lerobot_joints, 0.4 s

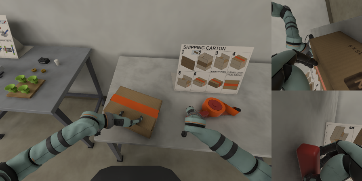R joints 11 43 -35 115 11 -95 52, 429 -337 34, 14 -69 -71, 98 20 1, 16, tips 14 22 105, 25 50 105, 4 51 105. L joints 19 39 -43 123 62 -43 -66, 385 21 114, 74 -36 -56, 39 92 -7, 81, tips 11 8 102, 18 -84 106, 3 -90 105. Torso joints 276. Base. Head 0 45. Camera 117 -1 620, 64 0 -76, 0 -100 0
{"right_j1.pos": 10.8, "right_j2.pos": 43.3, "right_j3.pos": -35.0, "right_j4.pos": 114.8, "right_j5.pos": 11.4, "right_j6.pos": -95.3, "right_j7.pos": 51.6, "right_grip.pos": 20, "right_thumb_x.pos": 14.2, "right_thumb_y.pos": 22.1, "right_thumb_z.pos": 104.8, "right_index_x.pos": 25.2, "right_index_y.pos": 49.7, "right_index_z.pos": 104.5, "right_middle_x.pos": 4.1, "right_middle_y.pos": 51.3, "right_middle_z.pos": 104.6, "left_j1.pos": 19.4, "left_j2.pos": 38.9, "left_j3.pos": -42.5, "left_j4.pos": 123.4, "left_j5.pos": 61.5, "left_j6.pos": -42.9, "left_j7.pos": -66.0, "left_grip.pos": 100, "left_thumb_x.pos": 10.7, "left_thumb_y.pos": 7.8, "left_thumb_z.pos": 102.1, "left_index_x.pos": 17.6, "left_index_y.pos": -83.7, "left_index_z.pos": 105.6, "left_middle_x.pos": 3.4, "left_middle_y.pos": -89.6, "left_middle_z.pos": 105.4, "t1.pos": 276.4, "forward.pos": 0.0, "left.pos": 0.0, "turn_left.pos": 0.0, "pan.pos": -0.1, "tilt.pos": 44.7}

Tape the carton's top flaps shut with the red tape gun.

{"right_j1.pos": 11.6, "right_j2.pos": 47.3, "right_j3.pos": -29.3, "right_j4.pos": 121.7, "right_j5.pos": 21.0, "right_j6.pos": -100.9, "right_j7.pos": 49.1, "right_grip.pos": 1, "right_thumb_x.pos": 16.8, "right_thumb_y.pos": 55.0, "right_thumb_z.pos": 90.4, "right_index_x.pos": 16.5, "right_index_y.pos": 30.4, "right_index_z.pos": 95.4, "right_middle_x.pos": 4.2, "right_middle_y.pos": 42.5, "right_middle_z.pos": 100.7, "left_j1.pos": 19.4, "left_j2.pos": 38.7, "left_j3.pos": -42.8, "left_j4.pos": 122.8, "left_j5.pos": 60.9, "left_j6.pos": -43.7, "left_j7.pos": -65.9, "left_grip.pos": 83, "left_thumb_x.pos": 16.6, "left_thumb_y.pos": 6.7, "left_thumb_z.pos": 103.2, "left_index_x.pos": 25.4, "left_index_y.pos": -72.9, "left_index_z.pos": 107.4, "left_middle_x.pos": 2.8, "left_middle_y.pos": -89.3, "left_middle_z.pos": 105.7, "t1.pos": 275.7, "forward.pos": 0.0, "left.pos": 0.1, "turn_left.pos": 0.0, "pan.pos": 0.0, "tilt.pos": 44.7}
